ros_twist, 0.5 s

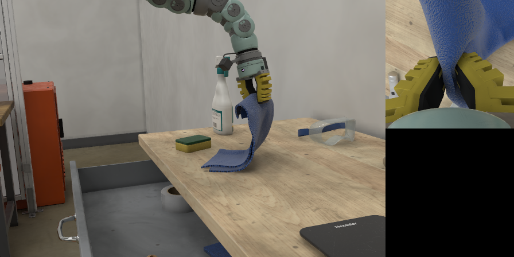R 435 -360 1070, -7 -26 -96, 25 93 -27, 5. Camera -608 -718 1233, 86 46 -21, 46 -89 -3

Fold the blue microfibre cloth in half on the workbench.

twist: {linear: {x: 0.001, y: -0.001, z: 0.001}, angular: {x: 0.00, y: 0.00, z: 0.00}}
gripper: {position: 0.005}
